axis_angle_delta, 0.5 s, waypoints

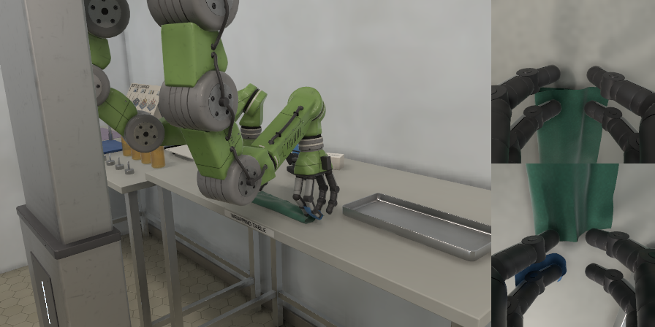R 430 -146 912, 0 -14 -99, 100 0 0, 22, tips 19 -19 147, 18 19 147, -18 19 146, -18 -19 147. L 437 125 906, 0 7 -100, 100 0 0, 22, tips 18 19 147, 18 -19 146, -18 -19 147, -18 19 146. Base. Camera -327 -847 1321, 59 76 -27, 78 -62 -4

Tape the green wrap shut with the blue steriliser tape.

right position: 0.0 0.0 -0.5; gripper: 2.2; thumb: 0.0 0.0 0.0; index: 0.0 0.0 0.0; middle: 0.0 0.0 0.1; ring: 0.0 0.0 -0.1
left position: 0.1 0.0 -0.3; gripper: 2.3; thumb: 0.0 0.0 0.0; index: 0.0 0.0 0.0; middle: 0.0 0.0 0.0; ring: 0.0 0.1 0.0
base: 0.0 0.0 0.0
